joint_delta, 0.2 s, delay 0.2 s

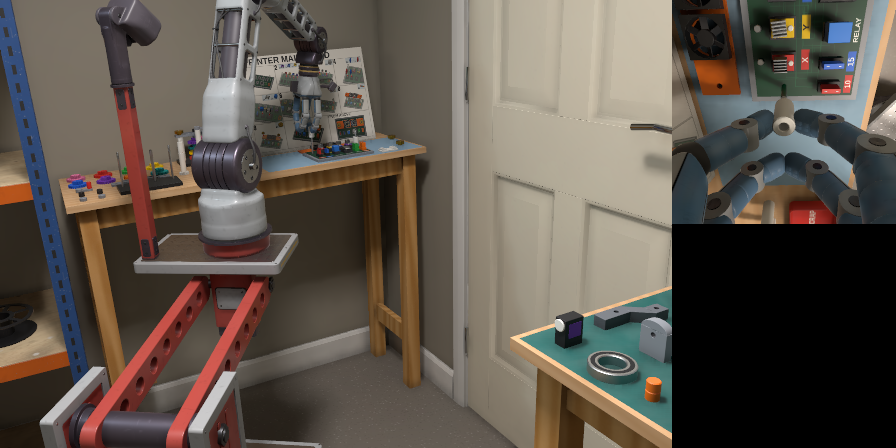R joints 14 15 105 7 66 129, 782 -85 941, -6 13 -99, -82 -57 -2, 10, tips 18 -13 146, 18 14 146, -18 6 145, -18 -6 145. Torso joints 263. Base. Camera -1072 -509 1272, 93 18 -32, 17 -98 -6

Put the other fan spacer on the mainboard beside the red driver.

R502511518507471491490t500508497i500487494m500490495r500510495 B500500500
